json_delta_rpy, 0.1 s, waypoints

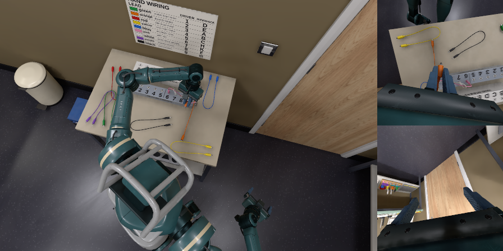R 410 -329 99, 71 0 -71, 0 100 0, 110. L 449 248 234, -27 -5 -96, -18 98 0, 12. Base. Camera 63 -134 1344, 26 24 -93, 74 -68 3

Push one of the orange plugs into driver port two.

{"right": {"position": {"x": -0.1, "y": 0.1, "z": -0.1}, "rotation": {"roll": -0.3, "pitch": 0.4, "yaw": 0.0}}, "left": {"position": {"x": 12.5, "y": 0.3, "z": 29.3}, "rotation": {"roll": 1.4, "pitch": -5.3, "yaw": -0.6}, "grip": 0.00}, "base": {"forward": -0.1, "left": 0.2, "turn_left": 0.0}}
